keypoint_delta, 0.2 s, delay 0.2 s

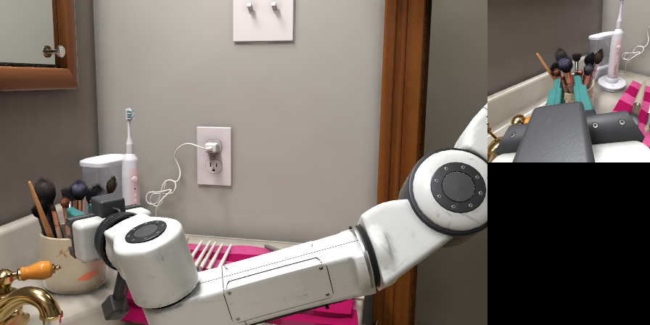R -224 193 736, -58 0 81, 81 -6 58, 20. Camera 322, 0 15 99, 100 0 0

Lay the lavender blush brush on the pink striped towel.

R496500507
